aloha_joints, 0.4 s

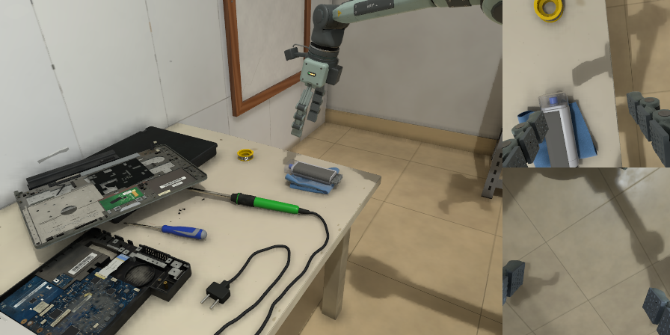R joints 99 5 -85 75 -82 98 -108, 548 90 189, 0 0 -100, 0 100 0, 116. L joints -60 127 26 47 124 -66 -148, 616 662 114, 13 16 -98, 77 -64 0, 85. Torso joints 18. Camera -154 906 465, 85 -12 -50, -17 -98 -5
[-1.049, 2.222, 0.460, 0.818, 2.162, -1.152, -2.589, 0.73, 1.735, 0.081, -1.485, 1.315, -1.437, 1.707, -1.892, 1.00, 0.018]

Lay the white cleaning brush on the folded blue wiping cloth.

[-0.694, 2.115, 0.164, 1.324, 1.775, -0.850, -2.193, 0.57, 1.734, 0.081, -1.485, 1.316, -1.437, 1.706, -1.892, 1.00, 0.018]
